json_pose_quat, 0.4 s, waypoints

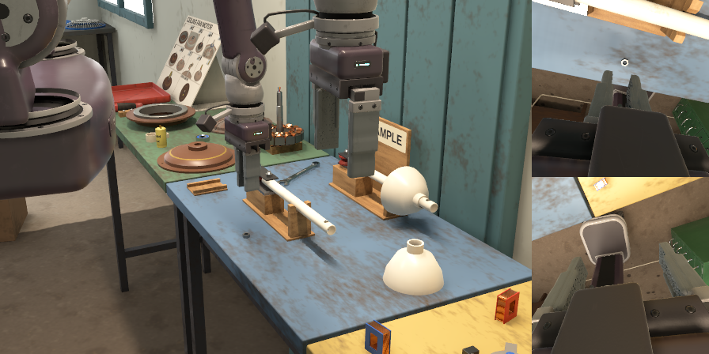R 396 -192 1134, 0 0 -100, 0 -100 0, 94. L 397 276 928, 0 -1 -100, 20 -98 1, 21. Camera 125 -855 1368, 25 90 -35, 96 -27 -2
{"right": {"position": [0.396, -0.192, 1.134], "rotation": [0.001, 1.000, 0.000, -0.001], "gripper": 0.094}, "left": {"position": [0.397, 0.276, 0.928], "rotation": [0.003, 0.995, 0.099, -0.001], "gripper": 0.021}}

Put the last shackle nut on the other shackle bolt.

{"left": {"position": [0.387, 0.262, 0.858], "rotation": [0.003, 0.963, 0.269, -0.001]}}
